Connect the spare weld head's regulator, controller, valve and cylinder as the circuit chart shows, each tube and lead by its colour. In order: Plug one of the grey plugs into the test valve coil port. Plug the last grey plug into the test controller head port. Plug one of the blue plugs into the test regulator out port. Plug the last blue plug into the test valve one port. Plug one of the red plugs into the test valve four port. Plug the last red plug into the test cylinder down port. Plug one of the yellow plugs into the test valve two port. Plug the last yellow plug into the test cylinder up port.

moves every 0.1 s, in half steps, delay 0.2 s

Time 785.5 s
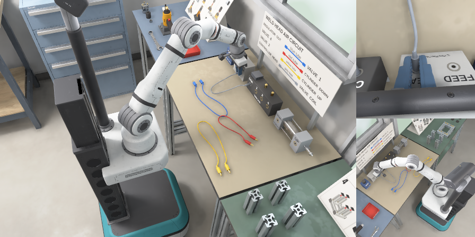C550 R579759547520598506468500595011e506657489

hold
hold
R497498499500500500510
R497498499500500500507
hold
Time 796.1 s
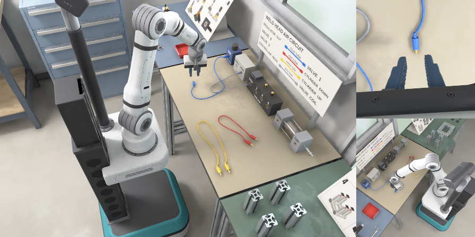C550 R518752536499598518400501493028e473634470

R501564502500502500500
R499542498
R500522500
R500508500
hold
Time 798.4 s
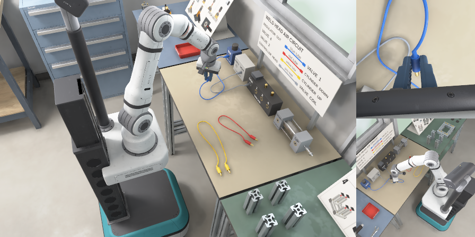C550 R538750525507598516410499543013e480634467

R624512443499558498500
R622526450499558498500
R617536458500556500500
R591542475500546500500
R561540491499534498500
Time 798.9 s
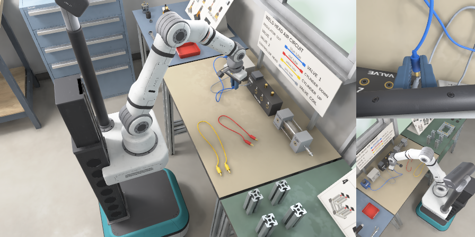C550 R570751510514599510444500583013e495640466

R528524500499520498500
hold
hold
hold
hold
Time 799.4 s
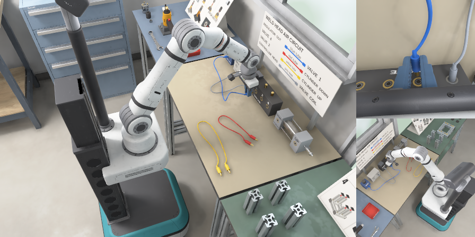C550 R584759506515599505468500595013e506648469

hold
R500500500
hold
R508500503
R518500508
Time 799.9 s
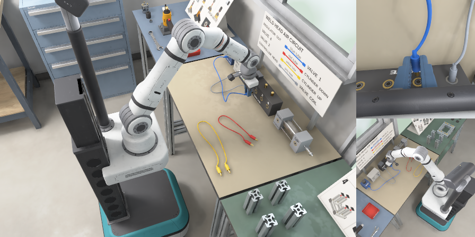C550 R584759506516599505468500595013e506648469

R523500508
R520500507
R517498506
R520498507
R520500507
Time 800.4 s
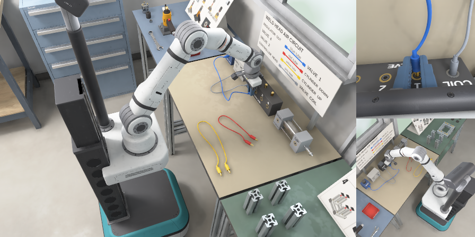C550 R589759508515599505468500595013e509650470

R522500506
R520500507
R520500507
R508500503
R500500500
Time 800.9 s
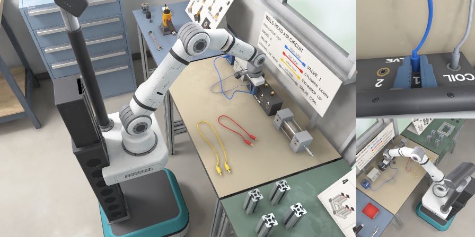C550 R592759509514599505468500595013e512652471

R497500499
hold
hold
R497498499498500501510
R497498499498500501506
hold
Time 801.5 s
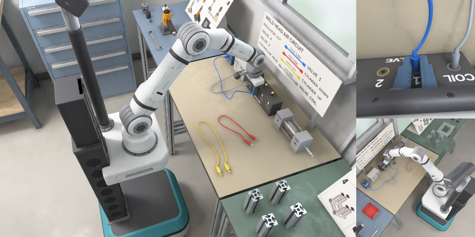C550 R592759509516599506468500595013e511652471

hold
R500494500500500500508
R497474499
R489456489502504499500
R477450464500516500500
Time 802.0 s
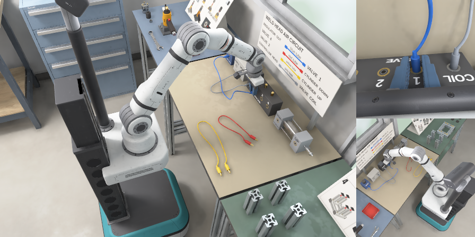C550 R591759509515599505468500595019e511652471

R471456432500528500500
R474468405500544500500
R479480386500554500500
R483490380500558500500
R487496378500560500500
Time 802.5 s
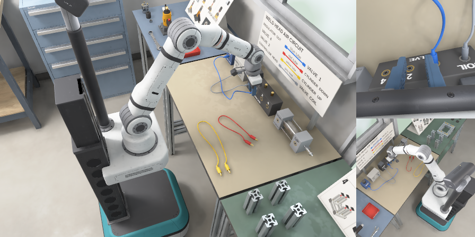C550 R586748496517599502487500599028e502643463

R489500378498560501500
R490504377498558501500
R490512377498558501500
R492516387499556498500
R495520416499546498500
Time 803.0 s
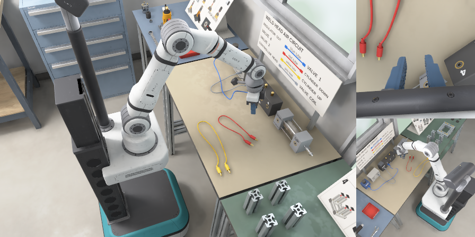C550 R583747464515599494540500592028e496638452

R497520448498532501500
R499512477498516501500
hold
hold
R500500500
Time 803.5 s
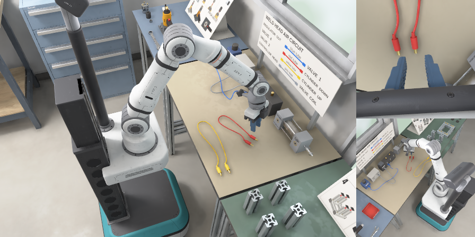C550 R581751445512599488570500572028e498639446

R500512500
R498542501500498500500
R498568501500496500500
R499574498500496500500
R499560498500496500500
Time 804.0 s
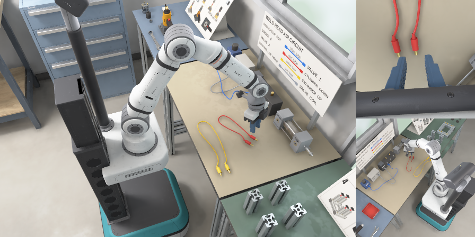C550 R581755445513598488569500572028e500640446

R500538500
R500520500
hold
hold
R500498500500500500472
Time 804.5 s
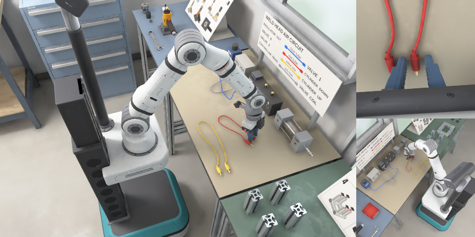C550 R581768445513599488567500574028e507644446

hold
hold
hold
hold
hold
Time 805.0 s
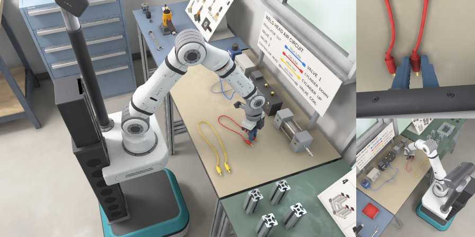C550 R581769445513599488567500574014e508644446

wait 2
R500480504499486498500
R502460510499472498500
R504440526500458500500
R507432545500448500500
R511442567499444498500
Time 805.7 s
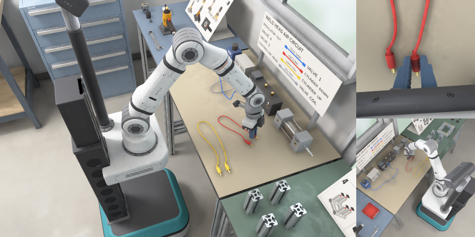C550 R581765446515598489560500580013e505642446

R515460582499444498500
R521480591500444500500
R525498591500442500500
R531514585499442498500
R536528576501446497500
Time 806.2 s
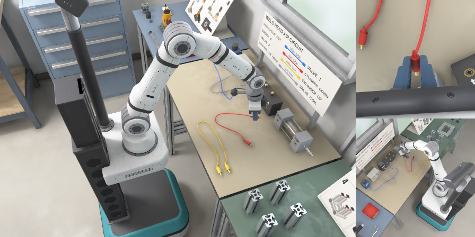C550 R585752463519598497514500599013e499640451

R532532554502454499500
R525528531502466499500
R515516511501482497500
R505506502
hold
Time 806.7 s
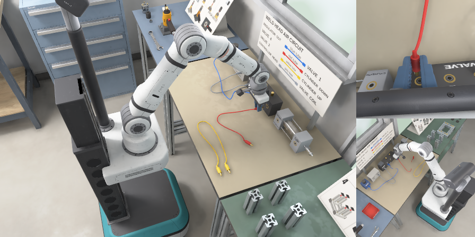C550 R593758480519598506470500595013e508646457

hold
R510500503
R520500507501498502500
R523500508
R520500507500500500500
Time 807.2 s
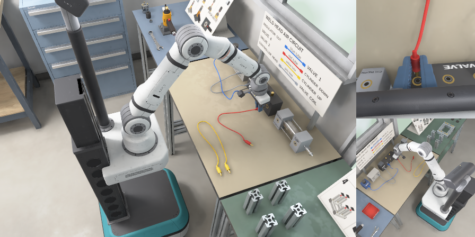C550 R594759481520598506468500595013e509647457

R519498505
R519498505
R520498507
R520498507
R520498507
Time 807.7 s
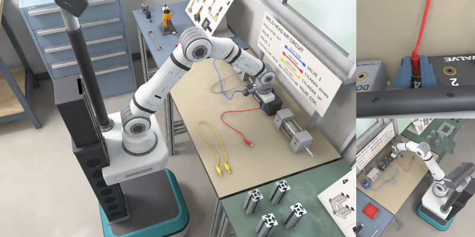C550 R599759483518598506467500594013e513650459

hold
R505498502
R497498499
hold
hold
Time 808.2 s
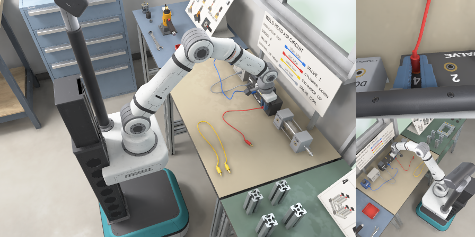C550 R601759483518598506467500595013e514651459

R497498499500500500510
R497498499500500500507
hold
hold
R500496500500500500507
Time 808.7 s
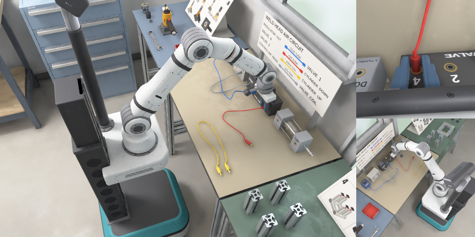C550 R600759483519598507467500594023e513650459

R496478500
R491458493500502500500
R473450474500518500500
R456454448501540502500
R445464421499560503500
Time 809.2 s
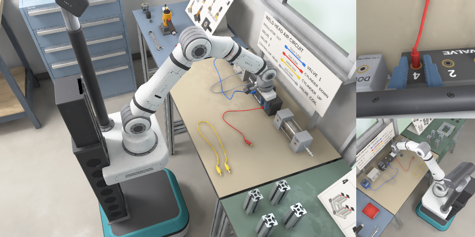C550 R599755483519598507468500595028e511648458

R442478402499572503500
R443490393501578502500
R446498390501580502500
R448508389499580503500
R452516394499576503500
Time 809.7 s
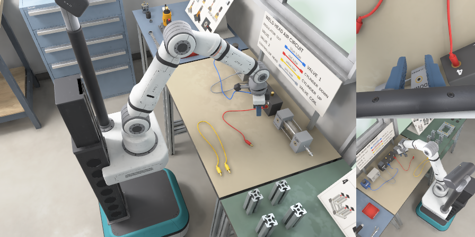C550 R586747462519598496521500598029e497638450

R463522418501564502500
R474524446501548502500
R488518475499526503500
hold
hold
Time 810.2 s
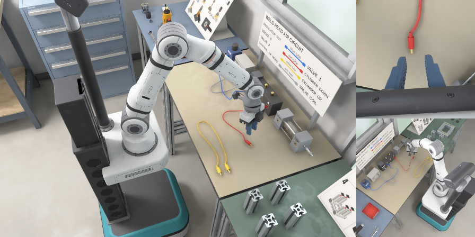C550 R575751438512598488573499568029e493636443

hold
R500534500499500498500
R500568500
R500578500500502500500
R500564500
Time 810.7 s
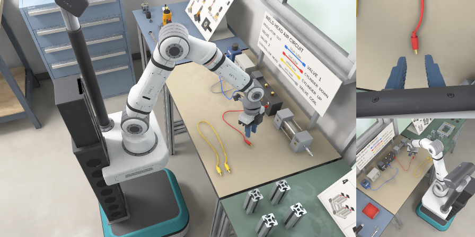C550 R575754437512598486576500565029e495637443

R498542501
R500522500499500498500
R500506500
hold
R500500500
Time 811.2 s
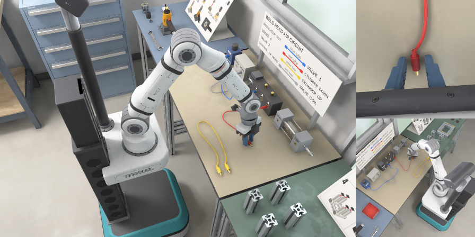C550 R575768438512598486577500564029e504642444

R500500500500500500472
hold
hold
hold
R500500500
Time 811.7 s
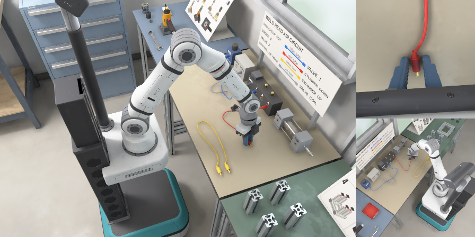C550 R574769438512598486577500564017e504642444

hold
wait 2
R503478503500482500500
R507454508500460500500
R521432520500440500500
R538428537501428502500
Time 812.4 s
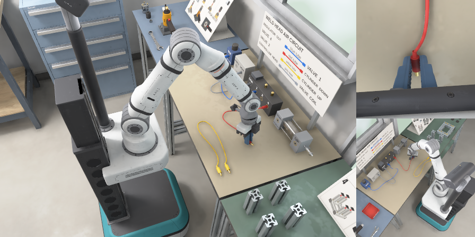C550 R575766438513598487571500571013e503641444

R560444554501422502500
R574470563500420500500
R581500563500418500500
R578522557500420500500
R561532541500436500500
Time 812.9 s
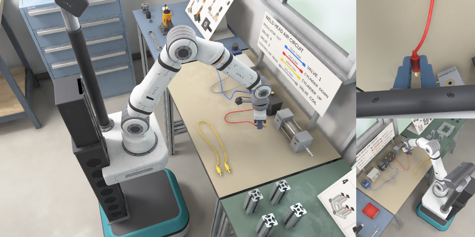C550 R589753450518598498511500599013e501640445

R540530525502454499500
R518518512502474499500
R505506502
hold
hold
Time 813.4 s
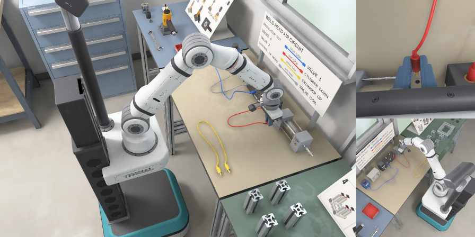C550 R601759458516598506467500594013e513649448

R512500502
R522500506500498500500
R523500508
R518500508
R517498506499500498500
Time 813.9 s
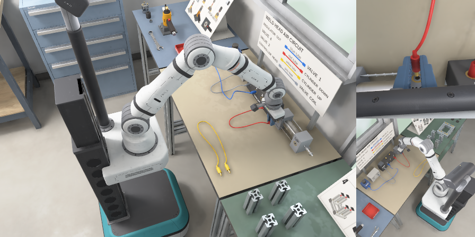C550 R603759459516598506467500594013e515650448

R519498505
R522498506
R522498506
R520498507
R517498506
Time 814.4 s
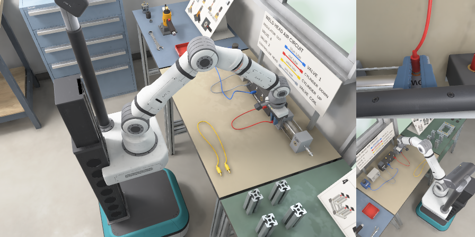C550 R607759460515599506466500594013e518653449

R505498502
R497498499
hold
hold
R497496499500500500510
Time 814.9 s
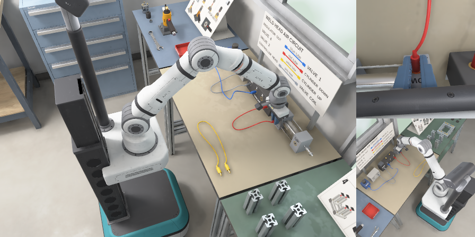C550 R608759460517598506467500594013e518653449

R497496499500500500506
hold
hold
R497496499500500500510
R496480500
R489460494500502500500
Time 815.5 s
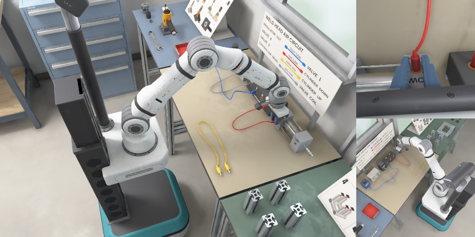C550 R608759460517598506467500594019e518652449

R467452476500514500500
R442458456501528502500
R421468436500546500500
R412478423500562500500
R409486415500572500500
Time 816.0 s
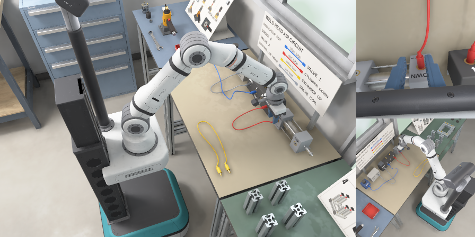C550 R601750456517598504476500597029e510646447

R410492413501574502500
R410498413501572502500
R409502411499572503500
R409504411499574503500
R409506411500574500500
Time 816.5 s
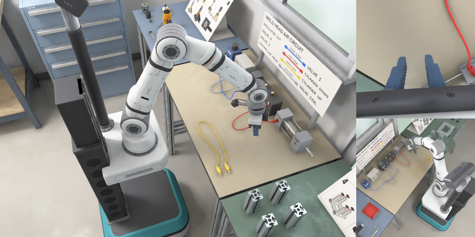C550 R577747434517598494537499593029e491635441

R410510413500572500500
R413516416498570501500
R433520434499558503500
R455520455499544503500
R478514476499524503500
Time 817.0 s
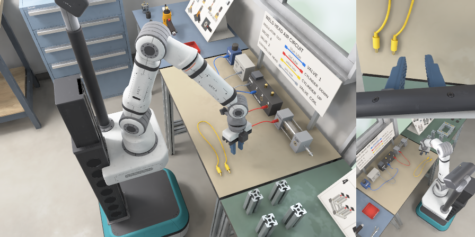C550 R554749411510598485586499551029e478631436

R493506492
hold
R500500500500500500500
hold
R500506500
R500534500
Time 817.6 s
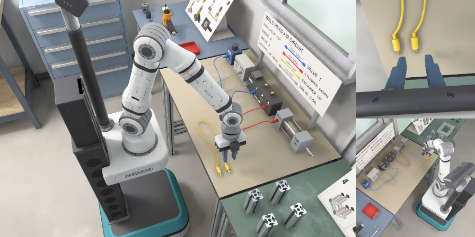C550 R547752405506598484595500532029e478631435

R500562500500502500500
R500572500
R499562503
R499540503
R500522500
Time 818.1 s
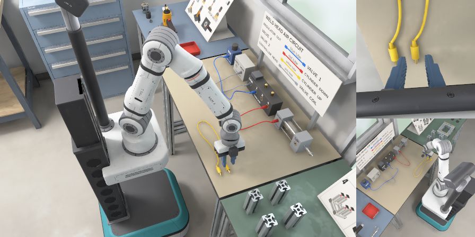C550 R547762405505599484595500531029e485634432

hold
hold
hold
R500500500500502500471
R500500500
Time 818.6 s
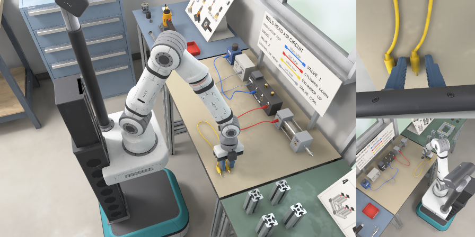C550 R547768405505599484595500531029e490636431

hold
hold
hold
hold
hold
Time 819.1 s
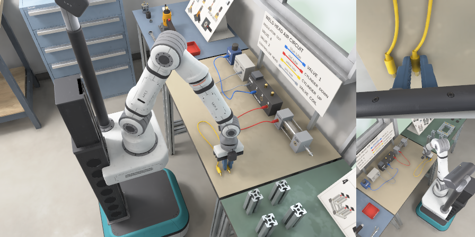C550 R547768405505599484595500530013e490636431

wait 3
R503476507500490500500
R508450520500476500500
R519434553500462500500
R530436583500452500500
R540446602500446500500
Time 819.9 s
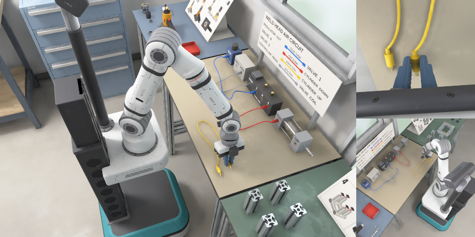C550 R549761408507598484591500541013e486634433

R544460612502446499500
R546474617503446501500
R549482618501446502500
R549490618500444500500
R549494620502444499500
